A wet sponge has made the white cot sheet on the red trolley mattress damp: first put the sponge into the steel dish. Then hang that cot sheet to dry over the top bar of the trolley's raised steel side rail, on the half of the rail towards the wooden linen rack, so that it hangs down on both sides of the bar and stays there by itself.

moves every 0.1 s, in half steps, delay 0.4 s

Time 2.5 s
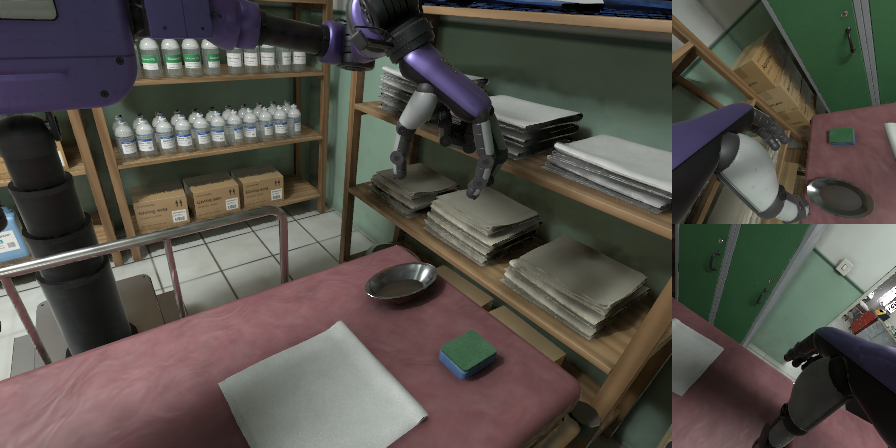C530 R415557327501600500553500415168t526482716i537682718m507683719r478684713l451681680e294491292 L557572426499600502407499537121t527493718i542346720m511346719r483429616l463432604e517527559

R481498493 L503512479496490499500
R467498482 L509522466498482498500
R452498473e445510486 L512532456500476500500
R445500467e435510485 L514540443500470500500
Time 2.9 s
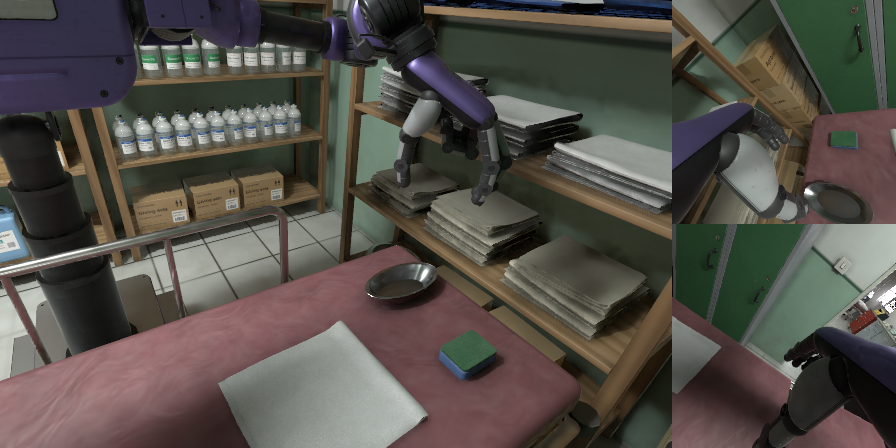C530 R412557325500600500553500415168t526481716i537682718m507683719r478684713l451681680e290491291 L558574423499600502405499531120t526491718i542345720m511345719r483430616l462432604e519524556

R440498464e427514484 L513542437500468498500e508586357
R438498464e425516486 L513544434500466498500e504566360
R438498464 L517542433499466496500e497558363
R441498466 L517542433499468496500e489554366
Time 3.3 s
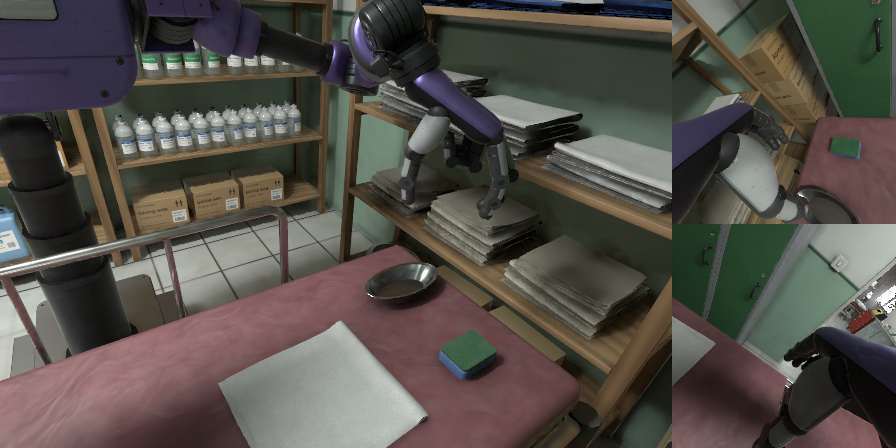C530 R404557321501600499553499415168t526481716i537682718m507683719r478684713l451681680e282491289 L561580415499600500401499516120t526491718i542345720m511345719r483430616l463432604e521540542

R445498467 L515542435499468496500e490534376
R449498471 L513542437499468496500e503494393
R452498473 L513540437497468494500e510466404
R456498474 L516546439497468494500e504472404
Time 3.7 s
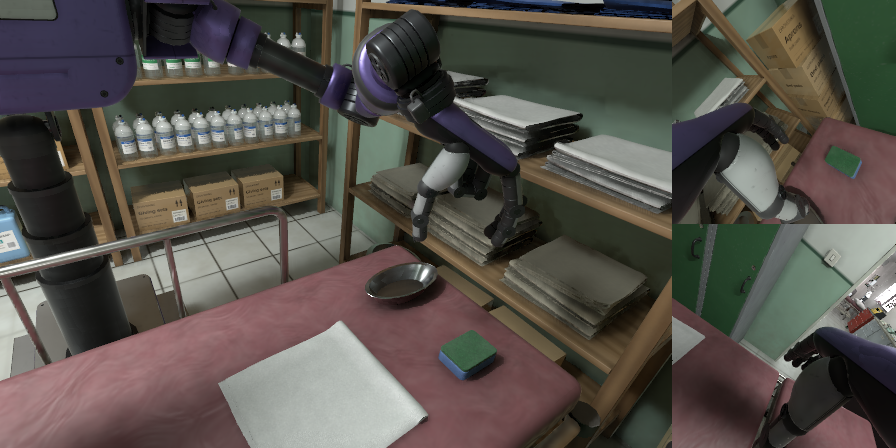C530 R389557312501600499553499415168t526481716i537682718m507683719r478684713l451681680e261492286 L565590399498600501401498486120t526491718i542345720m511345719r483430616l463432604e521556510

R460498477 L518558441495470497500e489496398
R465500481 L513574450496476499500e477520410
R471498484 L509584466495484497500e472534433
R477498491 L502578484495492495500e476536461
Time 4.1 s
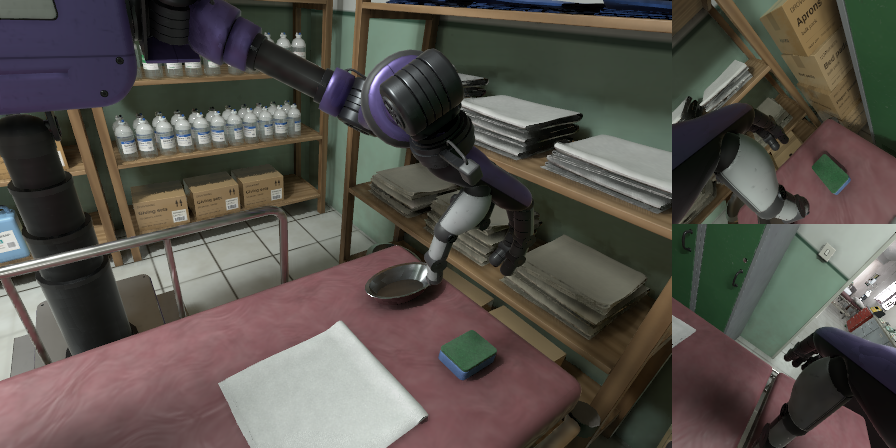C530 R379557305501600500553499415168t526481716i537682718m507683719r478684713l451681680e248493286 L569601385499600502408500461120t526491718i542345720m511345719r483430616l463432604e522552490

R485496496 L499560494
R492496499 L498534498495500495500
L496514503
hold
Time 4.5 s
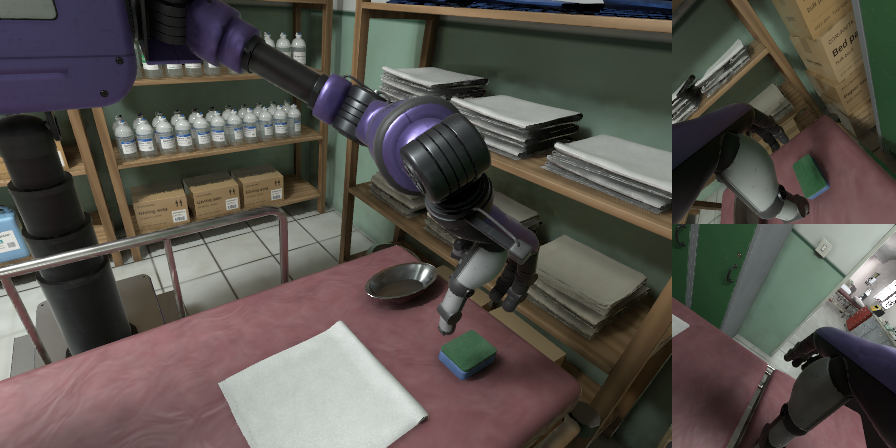C530 R373557301501600500553500415168t526481716i537682718m507683719r478684713l451681680e241494287 L571616377498600502415499448120t526491718i542345720m511345719r483430616l463432604e519555479

hold
hold
hold
hold
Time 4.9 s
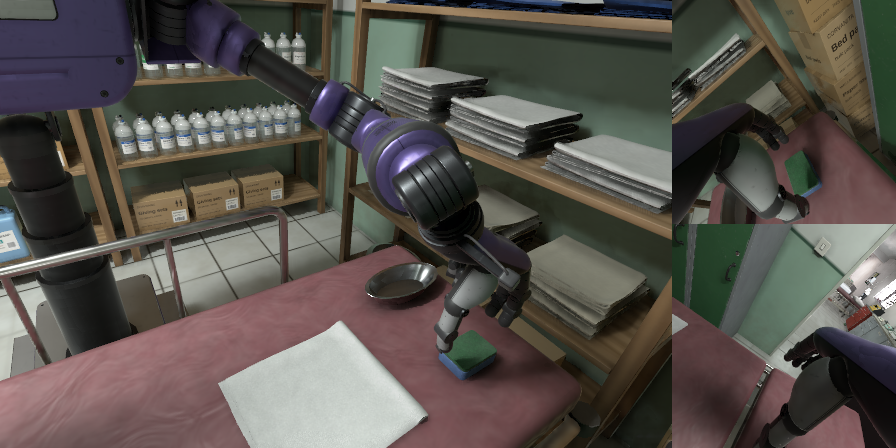C530 R372557301500600500553500415168t526481716i537682718m507683719r478684713l451681680e238494287 L571623377500600500415500447120t526491718i542345720m511345719r483430616l463432604e517559479

hold
R497496505 L496496503
hold
L498498502
hold
R500500502 L500502502t500495500i500503500m500504500
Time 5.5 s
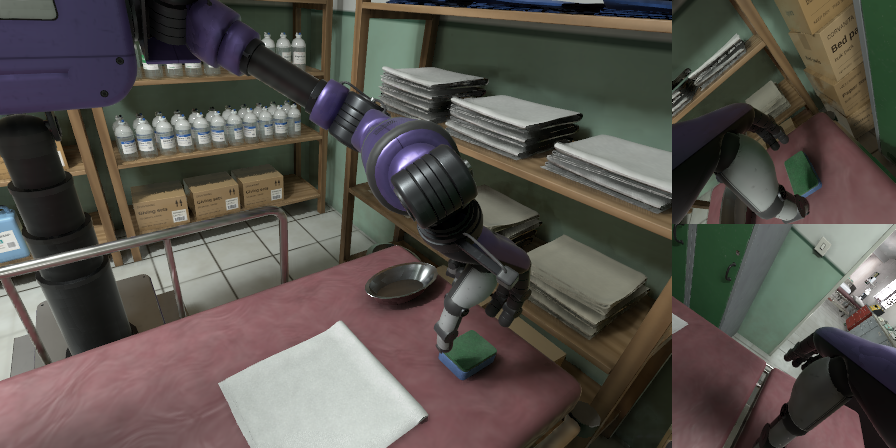C530 R372557301500600500553500415168t526481716i537682718m507683719r478684713l451681680e239494287 L571623377500600500415500448120t526491718i542345720m511345719r483430616l463432604e517559479

L500516502i500504500m500505500
L501532504t500495500i500504500m500505500
L503550504500500502500t500495500i500504500m500505500
L505558503i500504500
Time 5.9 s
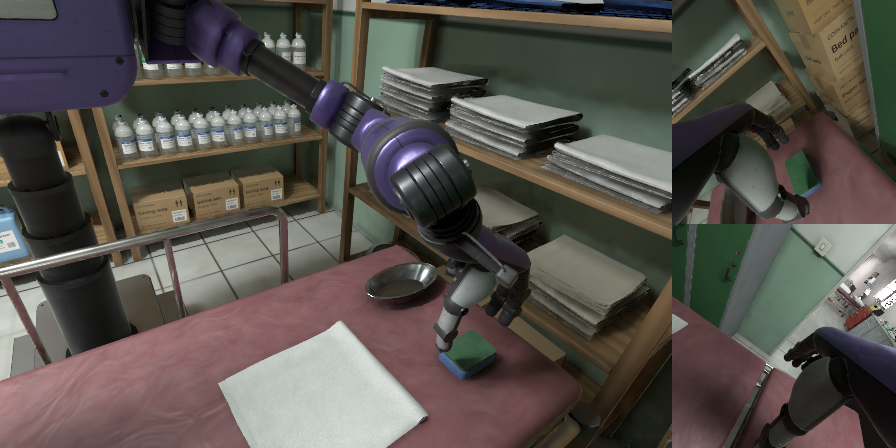C530 R371557301500600500553500415168t526481716i537682718m507683719r478684713l451681680e238494287 L571623377500600500415500448120t526491718i542345720m511345719r483430616l463432604e517559479

L503552504t500498500i500501500m500501500r500500499l501500499
L501540506t500495500i500502500m500503500r500500495l501499496e489512481
L501520504t499500500m501500500r499500500l501500500
Lr500500502
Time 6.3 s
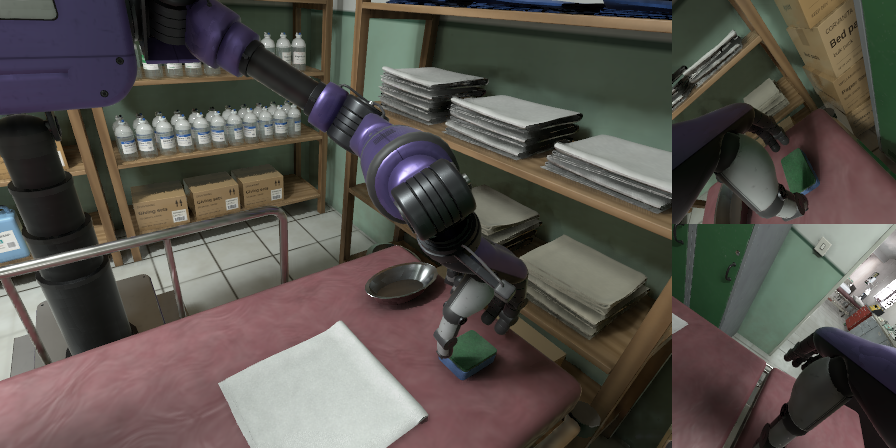C530 R372557301500600500553500415168t526481716i537682718m507683719r478684713l451681680e239494287 L571629377499600500415500448109t527486718i542349720m511351719r483430616l463432604e516561479

L498496502m500499500r500500503
Lt500496500i500504500m500505500l500500501
Lt500488500i500512500m500512500
Lt500488500i500512500m500512500
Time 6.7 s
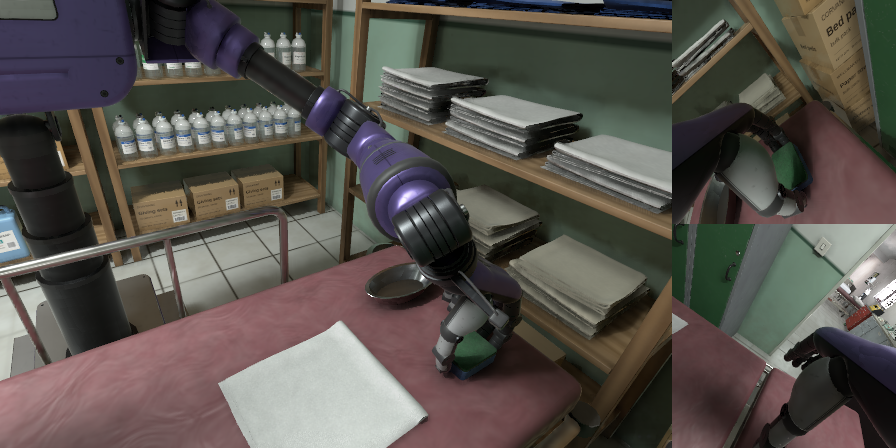C530 R372557301500600500553500415168t526481716i537682718m507683719r478684713l451681680e239494287 L572639377499600501415499448102t527481718i542352720m511354719r483430613l463431602e515564479

Lt500489500i500512500m500512500
Lt500490500i500506500m500505500
Lt500503500i500506500m500506500
Lt500500499i499502499m500502499
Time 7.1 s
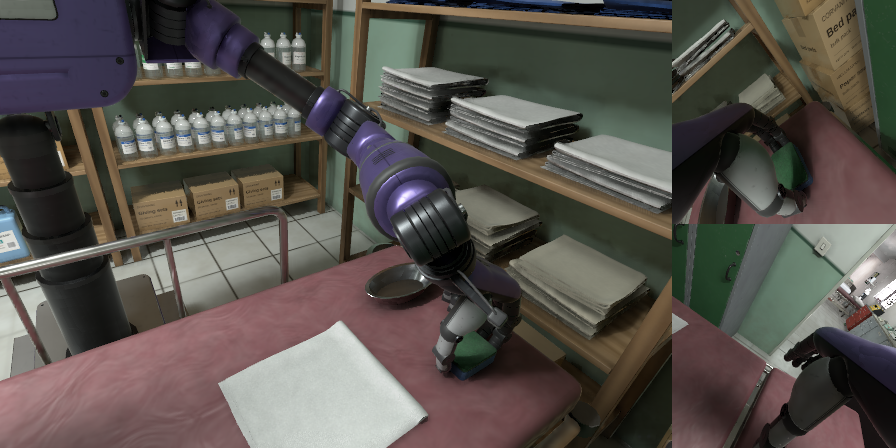C530 R372557301500600500553500415168t526481716i537682718m507683719r478684713l451681680e239494287 L572639377499600500415500448094t526478718i542358720m511359719r483430616l463432604e515564480

Lt501495499i499505499m500505499r500500496l501499497
Lr500500495l501499495
Lr500500495
Lt500493500r500500495l501499496
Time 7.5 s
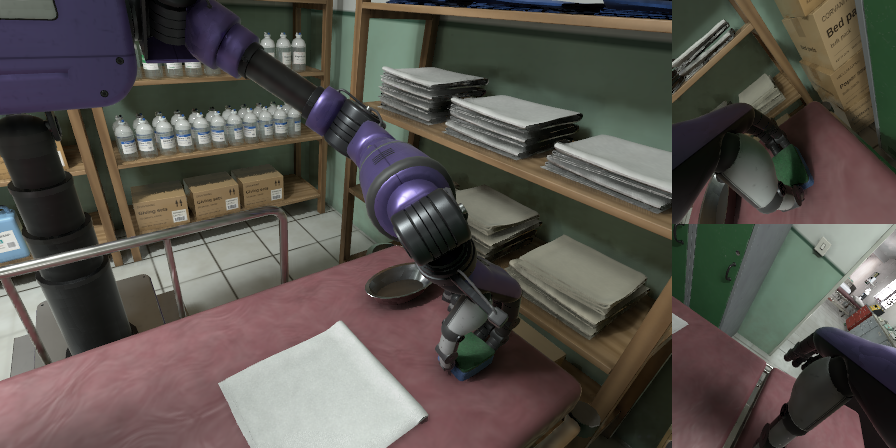C530 R372557301500600500553500415168t526481716i537682718m507683719r478684713l451681680e239494287 L572638377499600500415499448080t526473718i542366720m511367720r483430616l463432604e515564480

Li500503500r500499495l501499496
Lm500503500r500499495l501499496
L498496502i500504500r499499495l500499496
L500480502t500494499m500504499r499499495l500499496
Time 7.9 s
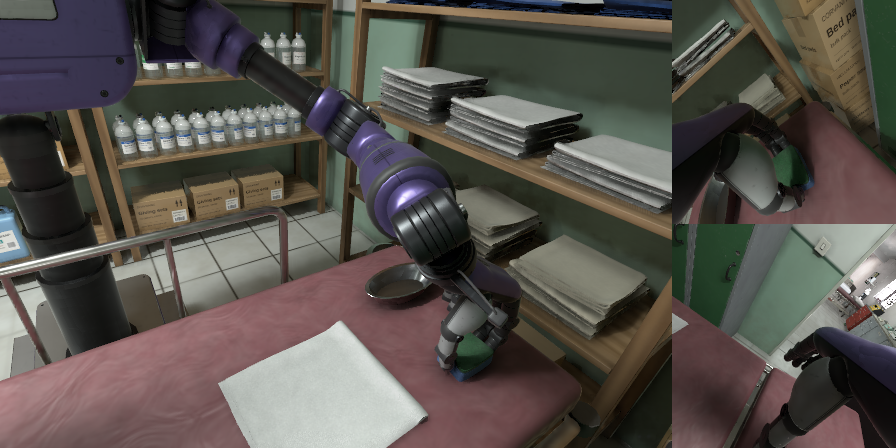C530 R372557301500600500553500415168t526481716i537682718m507683719r478684713l451681680e239494287 L572638377499600500415499448077t526473717i541369719m511370719r483430611l463431600e515564480

L500458502l500499497
L497432505t500493499i500504499r500498497l500499498
L492418515m499503500
L481424539i500503500r500498499
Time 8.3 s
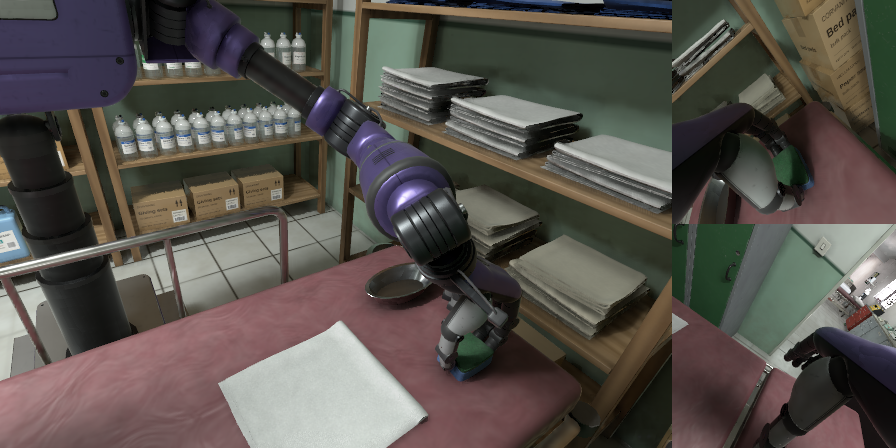C530 R372557301500600500553500415168t526481716i537682718m507683719r478684713l451681680e239494287 L572638377499600500415499448075t526471718i541370719m511370720r483429605l463429595e515564480

L469442565m500503500e516482538
L460470585i500503500m500503499e521474562
L455490595t501494500e522462572
L454500600m500503499e520458570
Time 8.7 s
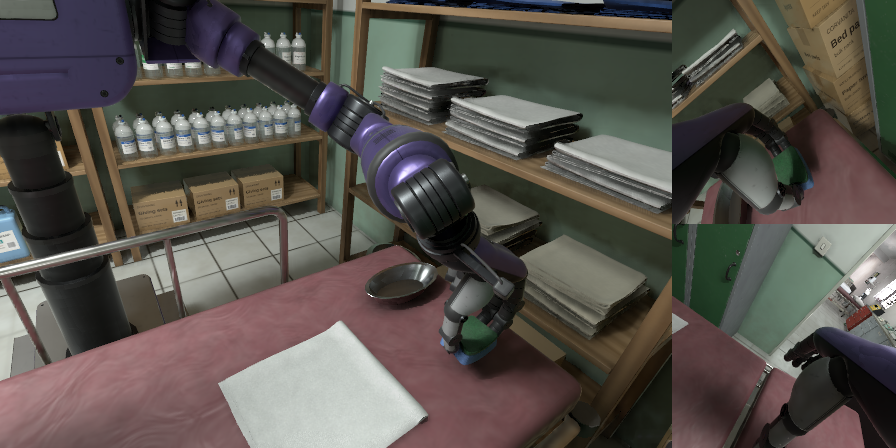C530 R371557301500600500553500415168t526481716i537682718m507683719r478684713l451681680e239494287 L571623379500600499415500448072t526470717i542372719m511372719r483427601l462428592e518560484

L456500599e514464567
L454502600505498507500i499504500m500504500e507474562
L455502597e502480558
L458508591r499500501l501501501e499484551
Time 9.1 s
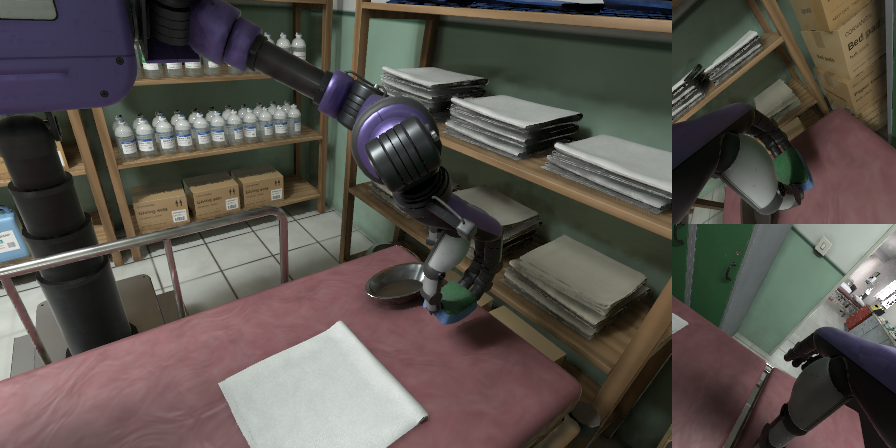C530 R372557301500600500553500415168t526481716i537682718m507683719r478684713l451681680e239494287 L563618395503600498415501448071t526469717i542372719m511373719r483426601l462428592e522554500

L463516580r500500502l501501502
L475530554t500496500r500501504l501502503
L490538526t500497500r500501505l501502504
L497526508m500502500r500501505l501501504
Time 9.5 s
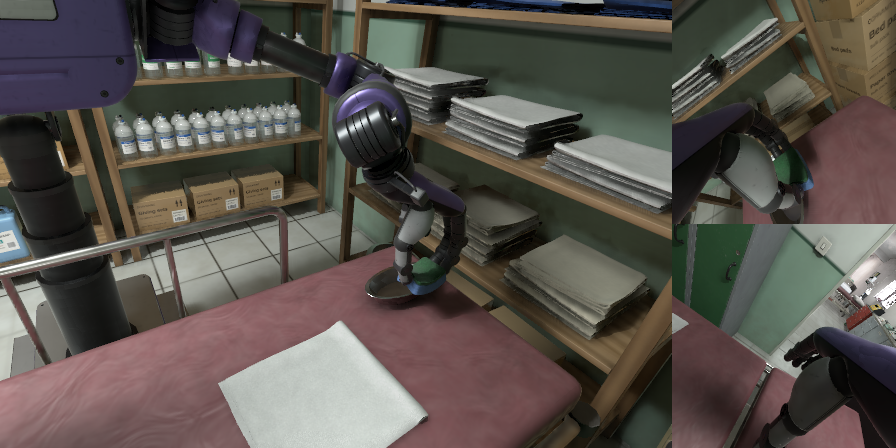C530 R371557301500600500553500415168t526481716i537682718m507683719r478684713l451681680e239494287 L552618417504600497415501448069t526468718i541373720m511374720r483426601l462428592e524544526

L500508502i500502500r500501505l501501504
Lr500501504l501501504
Lm500502499r500501503
Lr500501503l500500502
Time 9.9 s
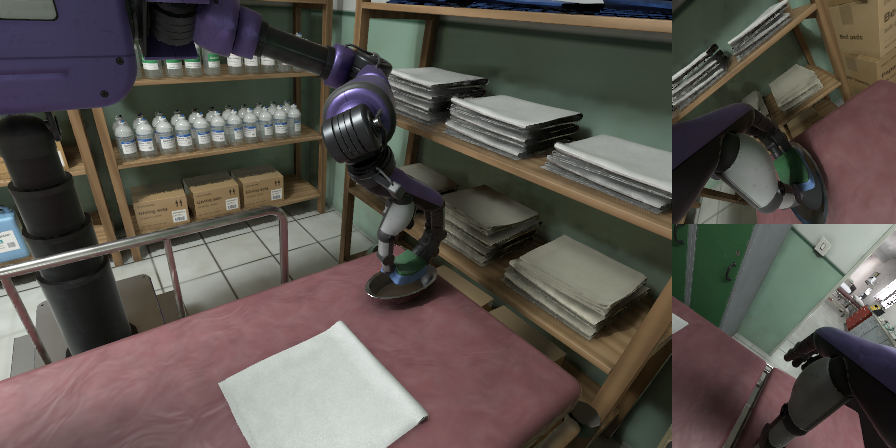C530 R371557301500600500553500415168t526481716i537682718m507683719r478684713l451681680e239494287 L548623427502600498415500448069t526469718i541373720m511374720r483428605l462430595e523542532

L498506502l500500502
L498514502
L499526504500498500500t500496500r500500501
L499534504
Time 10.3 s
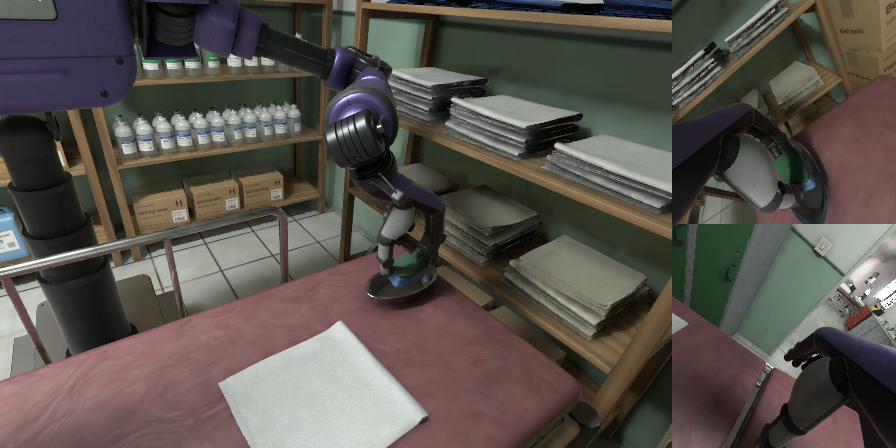C530 R371557301500600500553500415168t526481716i537682718m507683719r478684713l451681680e239494287 L548624427500600500415500447070t526470718i541373720m511374720r483429610l463431600e523543531

L498536502l501500501
L498530502r500500501
L498520502500498498500t500497499i500501499m500500499
L498508502t500501500i500495500m500494500r500500501l500500501
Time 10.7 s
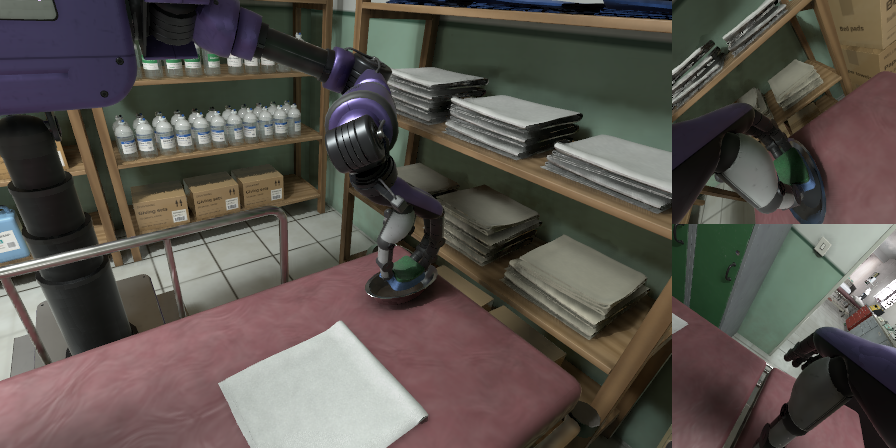C530 R371557301500600500553500415168t526481716i537682718m507683719r478684713l451681680e239494287 L548628427500600500415500447070t526470718i541373720m511374720r483430613l462431602e523544530

L498502502500500500500t500506500i500488500m500487500r500500502l500500501
Lt501507500i500487500m500487500l500500501
Lt501505499i500490499m500490499
Lt501503499
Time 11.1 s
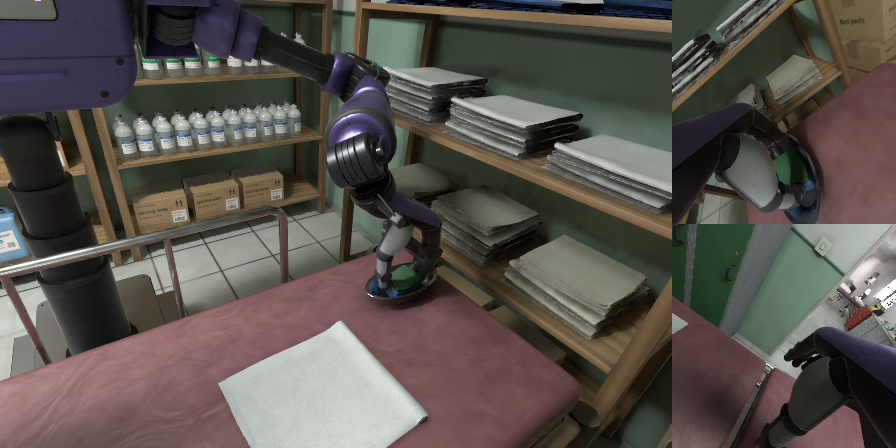C530 R372557301500600500553500415168t526481716i537682718m507683719r478684713l451681680e239494287 L548635427500600500416500446071t526470718i541373720m511374719r483430614l463431603e522547530

Lt500501500i500499500m500498500
Li500501500
Lt500499500
Li500501500
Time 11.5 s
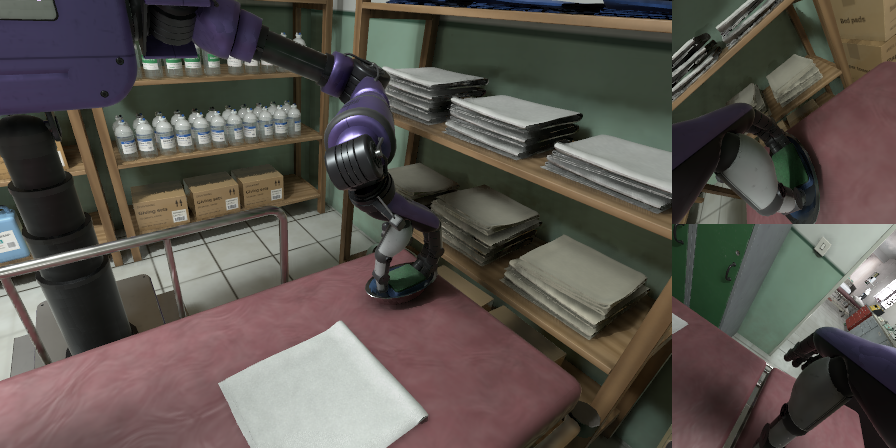C530 R372557301500600500553500415168t526481716i537682718m507683719r478684713l451681680e239494287 L548635427500600501416500446093t526478718i542358720m511359719r483430615l463431604e522547530

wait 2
L500480502
L500458500m499500501
L497432496e508490475
L494424489m500501500e511488466
L490444473e513492448
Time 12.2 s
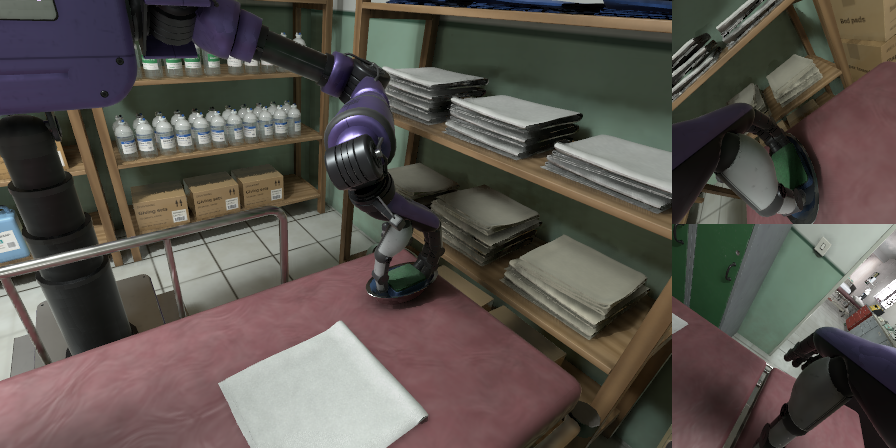C530 R372557301500600500553500415168t526481716i537682718m507683719r478684713l451681680e239494287 L548635427500600501416500446094t526478717i541358719m511357719r483430615l463431604e522547530

L482472458500498502500e516488429
L479486452e519480419
L476486447t500493500i500507500m500507500e516482415
L473490435t500488500i500512500m500512500e513486405
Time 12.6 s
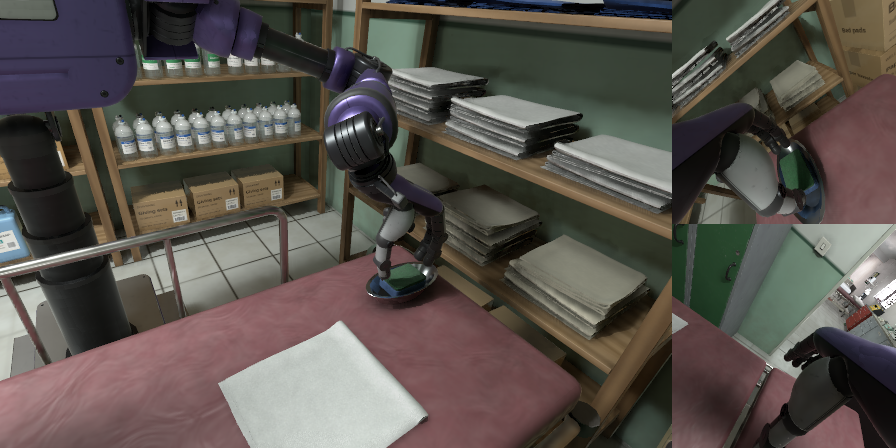C530 R371557301500600500553500415168t526481716i537682718m507683719r478684713l451681680e239494287 L547621425501600500416500446094t526478717i541358719m511358720r483430616l463431604e524542527

L467496424t500488500i500512500m500512500e509488394
L464502416498498500500t500490500i500510500m500505500e506486384
L459500409498498500500t500498500i500505500m500505500e501486379
L458498407t500498500i500503500m500504500e492492376
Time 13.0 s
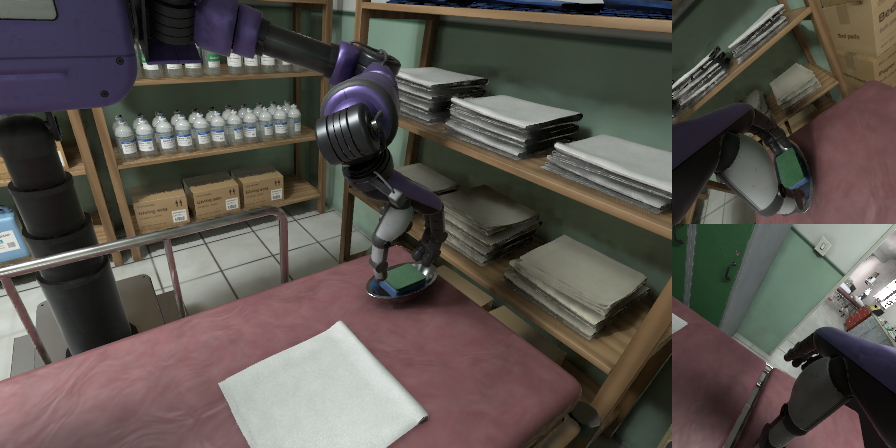C530 R371557301500600500553500415168t526481716i537682718m507683719r478684713l451681680e239494287 L543618414501600501417501445086t527475717i541362719m511362719r483430616l463431604e527537513

L458498405498500500500t500498500m500504500e487494379
L458504407t500498500i500502500m500501500r499500499l501500499e481496383
L459510409496500501500i500501500m500501500r499500500l501500500e476496386
L465528424496500501500t500498500i500501500m500502500e476488402
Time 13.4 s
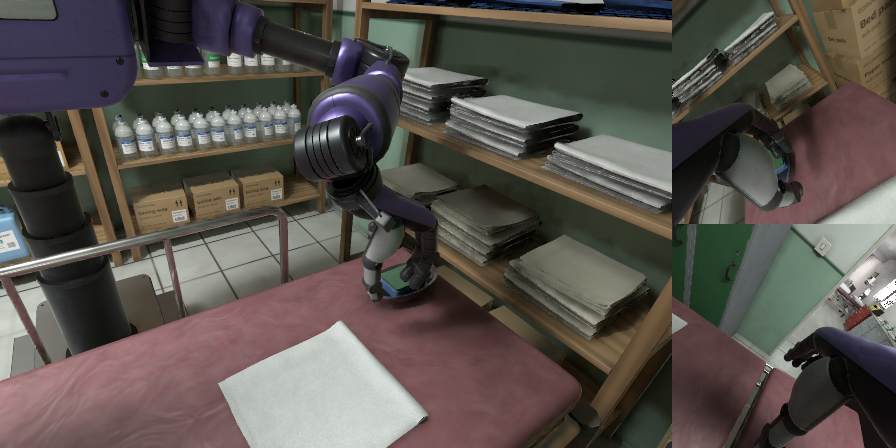C530 R372557301500600500553500415168t526481716i537682718m507683719r478684713l451681680e239494287 L535619395501600501417501444065t527464718i541374719m511372719r483430616l463431604e528533490

L472548445t500499500i500499500m500501500l500500501e478486418
L484554472m500499500e485498452
L495546491m500499500
L500524502
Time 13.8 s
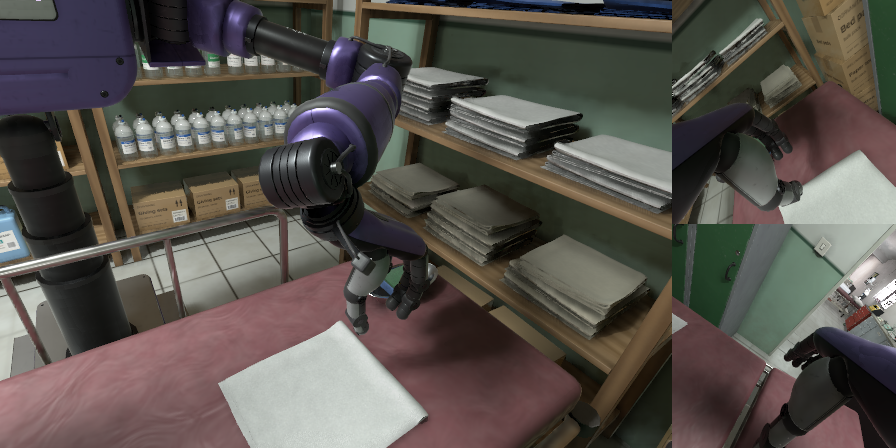C530 R372557301500600500553500415168t526481716i537682718m507683719r478684713l451681680e239494287 L527620377500600501418501442061t527463718i541375719m511375719r482430615l463431604e525532473

hold
hold
hold
L498512502
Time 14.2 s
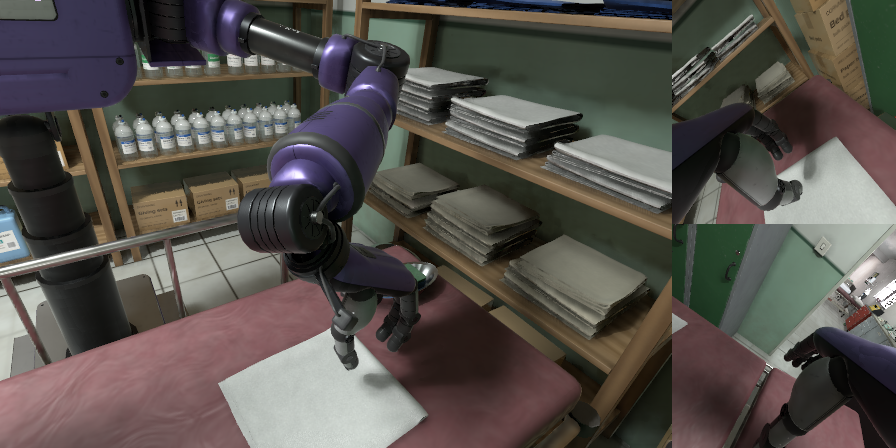C530 R372557301500600500553500415168t526481716i537682718m507683719r478684713l451681680e239494287 L523632369501600501418501442061t527462718i541375719m511375719r482430616l462431604e522530462

L498522502
L499528504
L499526504
L498524502
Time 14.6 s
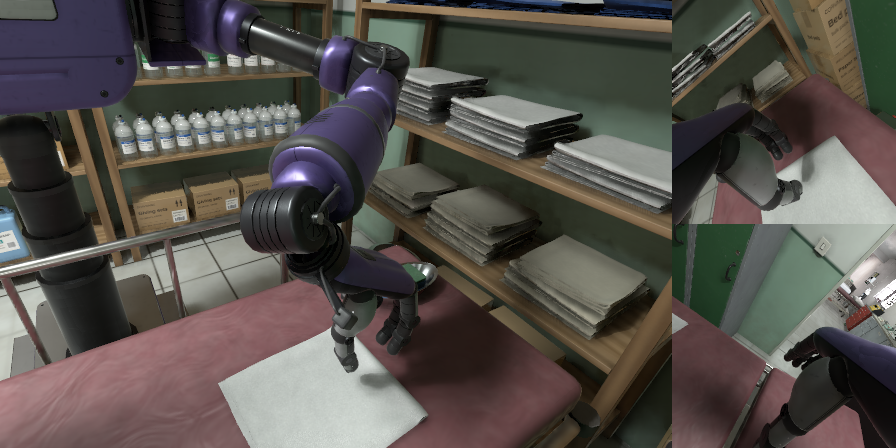C530 R372557301500600500553500415168t526481716i537682718m507683719r478684713l451681680e239494287 L524632369500600500418500443061t527462718i541375719m511375719r482430616l462431604e522531463

L498520502498500500500
L498512502
hold
hold
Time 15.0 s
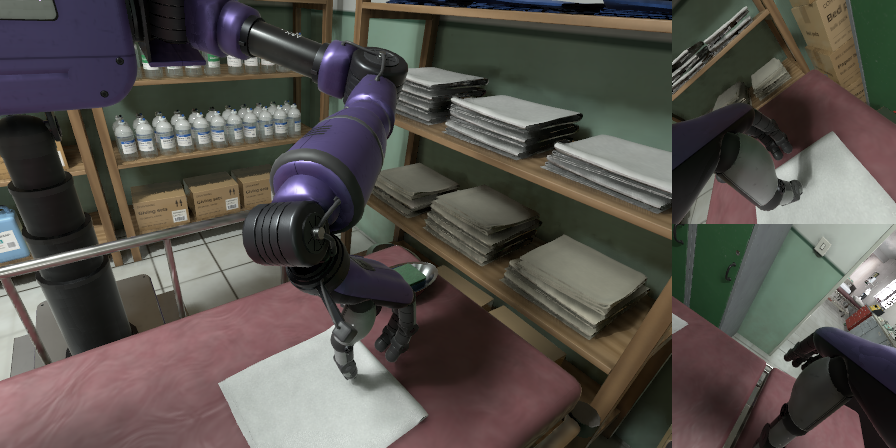C530 R372557301500600500553500415168t526481716i537682718m507683719r478684713l451681680e239494287 L523637369500600500418500443061t527462718i541375719m511375719r482430616l462431604e522533463

hold
Lt499500500
L498500502502500500500
L498502502
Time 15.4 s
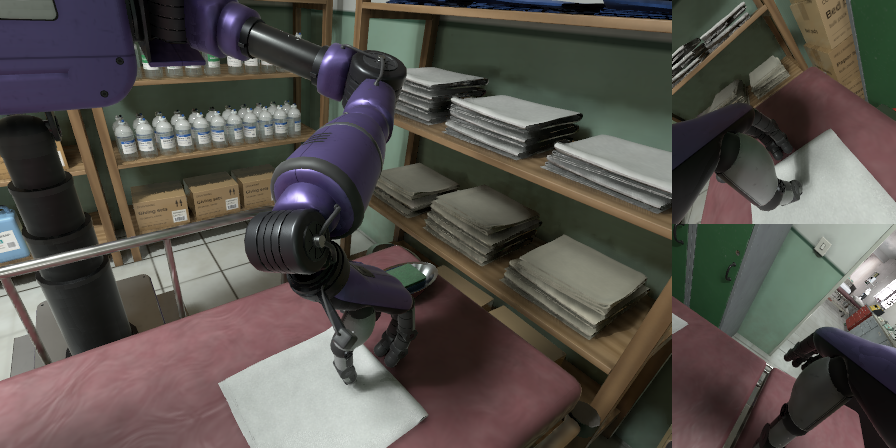C530 R371557301500600500553500415168t526481716i537682718m507683719r478684713l451681680e239494287 L523640369500600499418499443061t527461717i541375719m511375719r482430616l462431604e521535463

L500504502t500496500i500505500m500505500
L498504502502500498500
Lt500496500i500505500m500505500
Lt500496500i500505500m500505500
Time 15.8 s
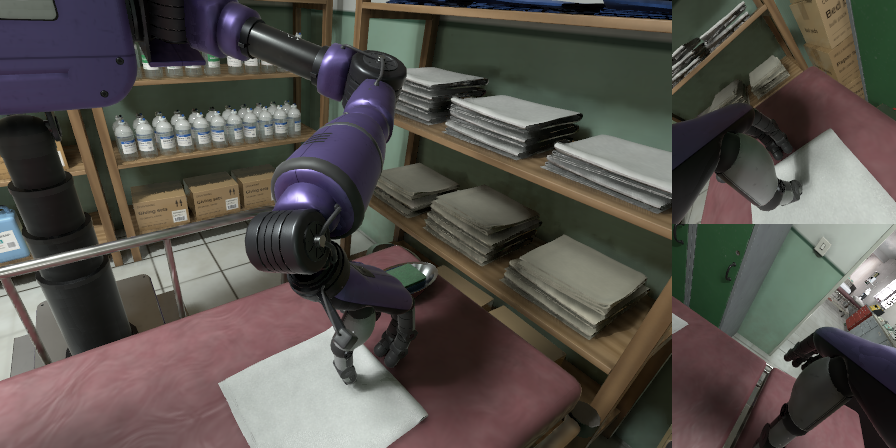C530 R371557301500600500553500415168t526481716i537682718m507683719r478684713l451681680e239494287 L523640369499600499418499443060t526461717i541375719m511375719r482430616l462431604e521535463

L501504504t500496500i500505500m500505500
Lt500496500i500505500m500505500
Lt500495500i500505500m500505500
Lt500495500i500505500m500505500
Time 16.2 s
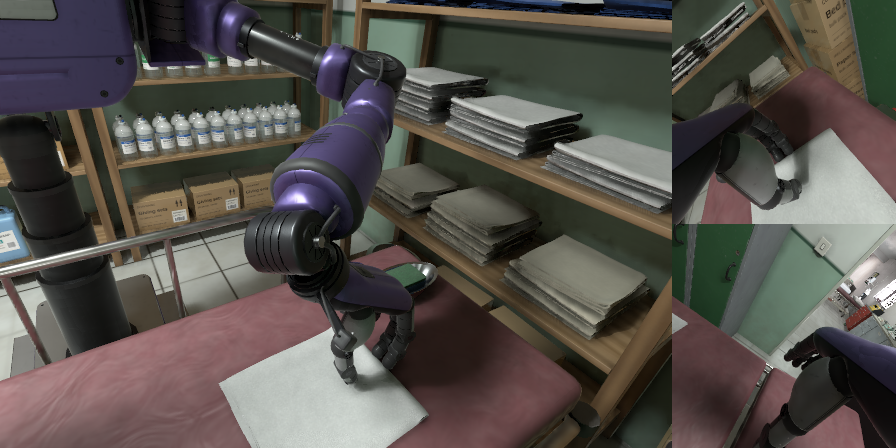C530 R371557301500600500553500415168t526481716i537682718m507683719r478684713l451681680e239494287 L523640369500600500418499443053t526459717i541380719m511380719r482430616l462431604e521535463

Lt500495500i500505500m500505500
Lt500494500i500505500m500505500
Lt500494500i500505500m500506500
Lt500494500i500506500m500506500
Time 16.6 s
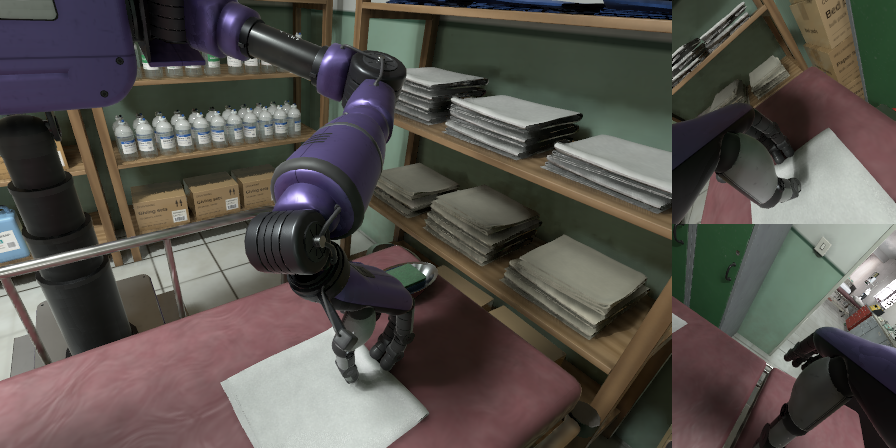C530 R371557301500600500553500415168t526481716i537682718m507683719r478684713l451681680e239494287 L523640369499600499418499443041t526455718i541388719m511388719r482430616l462431604e521535463

Lt500499500i500506500m500506500
Li500506499m500506499
Li500506499m500507499
Li500506500m500506500
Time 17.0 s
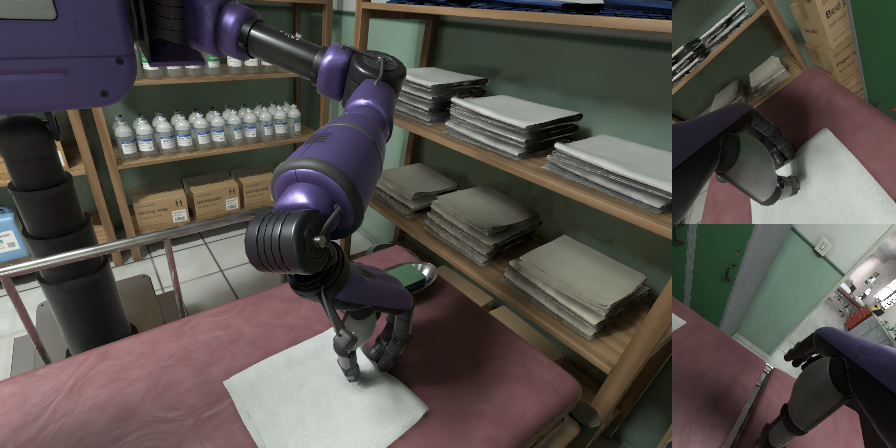C530 R371557301500600500553500415168t526481716i537682718m507683719r478684713l451681680e239494287 L524640369499600499418499443033t526452718i542393720m511393720r482430616l462431604e521535463

Lm500506500
L499504504502500500500i500505500m500506499
Li500506499m500507499
Li500506500m500506500
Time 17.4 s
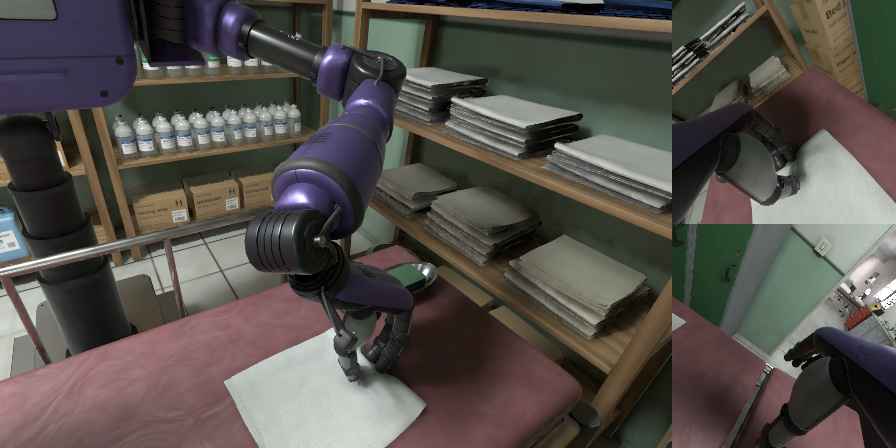C530 R371557301500600500553500415168t526481716i537682718m507683719r478684713l451681680e239494287 L524640369500600499418499443026t526452718i542400719m511400720r482430616l462431604e521535463

Li500505500m500506500
Li500505500m500505499
Lt501490498i499502499m500503498l501500499
Lt501480496i498506497m499507496r500499496l501500496
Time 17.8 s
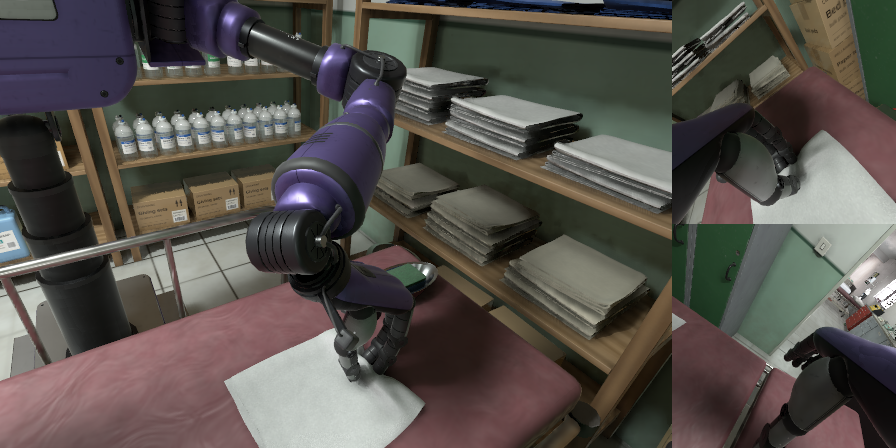C530 R371557301500600500553500415168t526481716i537682718m507683719r478684713l451681680e239494287 L524640369499600500418499443019t526452718i542407719m511408720r482430616l462431604e521535463

Lt502472493i497509496m499510495r500500495
L498504502t502475493i497510496m499510495r500500495l501499495
Lt502478493r500499495l501499496
Li498508497m499510495r500499495l501499496
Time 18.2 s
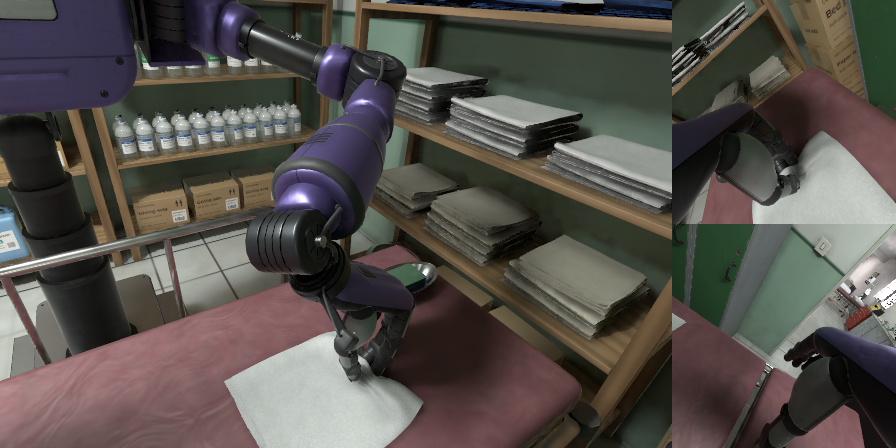C530 R371557301500600500553500415168t526481716i537682718m507683719r478684713l451681680e239494287 L524640369499600500418499443011t526449718i541411719m511412719r482430615l463431604e521535463

Lt502478494r500499495l501499496
Li498509497r500499495l501499496
Lt502477493r500499495l500499496
Lt502476493i498510497r500499495l500499496
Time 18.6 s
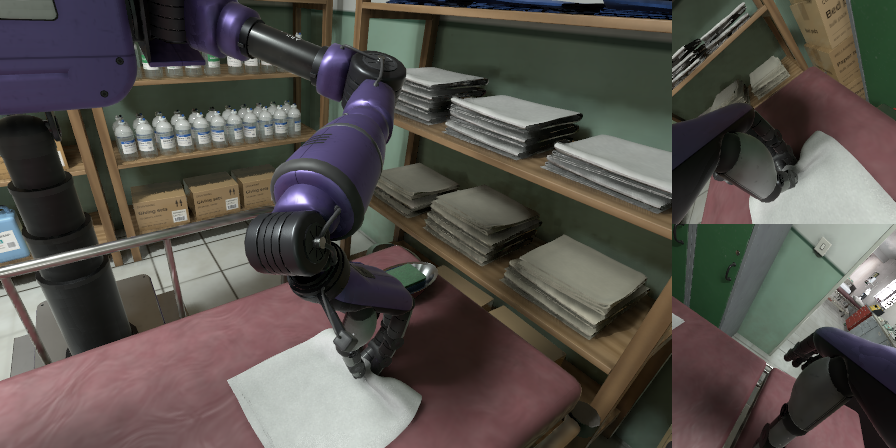C530 R371557301500600500553500415168t526481716i537682718m507683719r478684713l451681680e239494287 L524640369500600500418500443000t526441716i540415717m511414718r483429608l463430598e521535463

Lr499499496l500499496
Lr499498497l500499497
Ll500499498
Lt502475492r500497498
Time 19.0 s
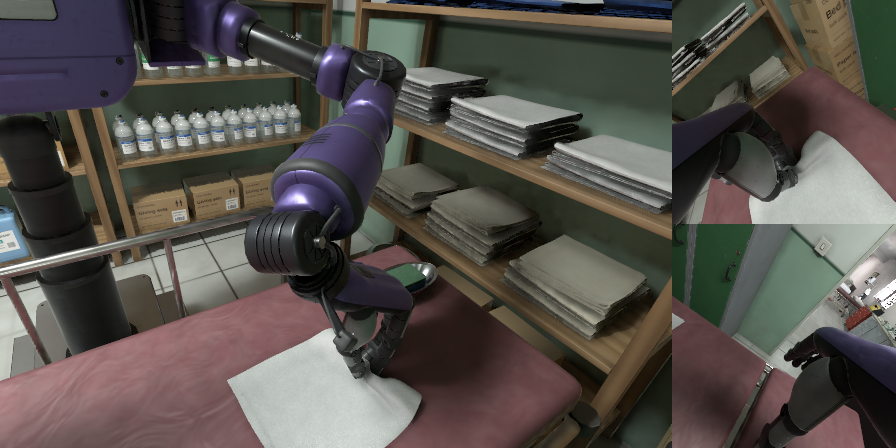C530 R371557301500600500553500415168t526481716i537682718m507683719r478684713l451681680e239494287 L524640369500600500418500443000t526441717i540416718m511414718r483428602l462429592e521535463

L496498503
L496482501e493494477
L494460499e495484477
L491434495e497474476
L489416493m498510496e500450472
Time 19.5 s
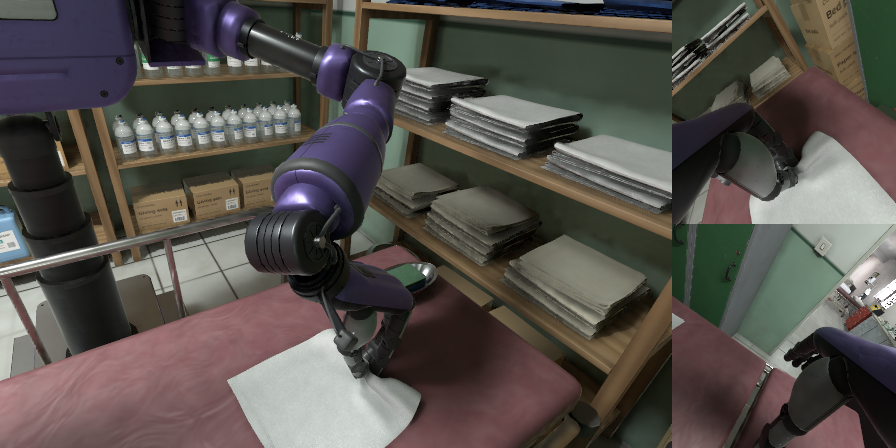C530 R371557301500600500553500415168t526481716i537682718m507683719r478684713l451681680e239494287 L524640369500600500418500443000t526441717i541417718m511414718r482426598l461427589e521535463

L491408495e500440470
L491402493e498448474
L491398493e496458474
L489398495e494462473
